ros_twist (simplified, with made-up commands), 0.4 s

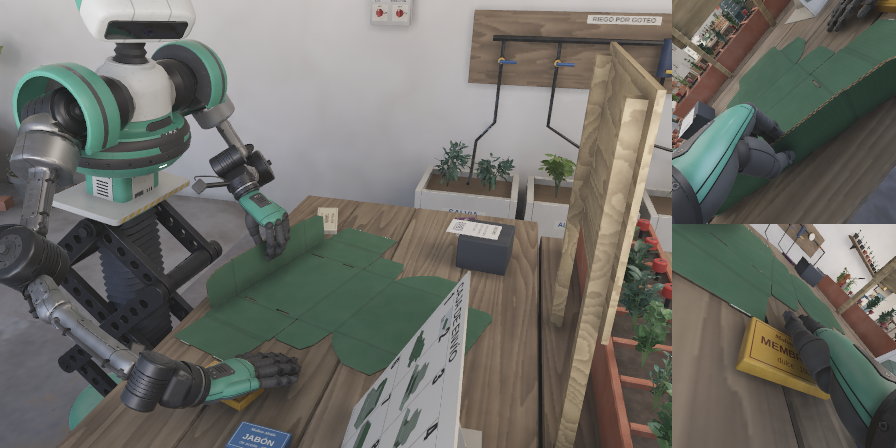R 505 -388 742, 13 28 -95, 41 86 31, 30, tips 56 104 74, 27 143 97, 4 154 102, -17 145 98, -40 123 85. L 372 -35 832, 9 -2 -100, -95 31 -9, 0, tips 15 -40 123, 19 -53 124, 4 -52 124, -13 -51 122, -28 -51 109. Base. Camera 907 -1038 1406, -32 86 -41, 94 35 0

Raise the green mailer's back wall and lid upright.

right_twist: {linear: {x: 0.000, y: 0.000, z: 0.000}, angular: {x: 0.00, y: 0.00, z: 0.00}}
right_gripper: {position: 0.030}
right_thumb: {thumb_x: 0.000, thumb_y: 0.000, thumb_z: 0.000}
right_index: {index_x: 0.000, index_y: 0.000, index_z: 0.000}
right_middle: {middle_x: 0.000, middle_y: 0.000, middle_z: 0.000}
right_ring: {ring_x: 0.000, ring_y: 0.000, ring_z: 0.000}
right_little: {little_x: 0.000, little_y: 0.000, little_z: 0.000}
left_twist: {linear: {x: 0.003, y: -0.001, z: 0.020}, angular: {x: 0.00, y: 0.00, z: -0.08}}
left_gripper: {position: 0.000}
left_thumb: {thumb_x: 0.000, thumb_y: 0.000, thumb_z: 0.000}
left_index: {index_x: 0.000, index_y: 0.000, index_z: 0.000}
left_middle: {middle_x: 0.000, middle_y: 0.000, middle_z: 0.000}
left_ring: {ring_x: 0.000, ring_y: 0.000, ring_z: 0.000}
left_little: {little_x: 0.000, little_y: 0.000, little_z: 0.000}
cmd_vel: {linear: {x: 0.000, y: 0.000}, angular: {z: 0.000}}
